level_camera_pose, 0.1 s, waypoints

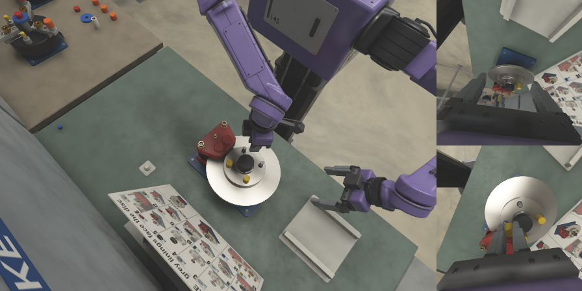R 137 689 342, 0 100 1, 2 1 -100, 18. L 320 689 218, -55 77 32, -51 0 -86, 94. Base. Camera 888, 4 90 44, 100 -5 0
R534672335500600501502501400018 L580672305445577532449500414094 B500500500

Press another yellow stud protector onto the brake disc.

R539674329500600500505500400000 L580672305445577533449499414094
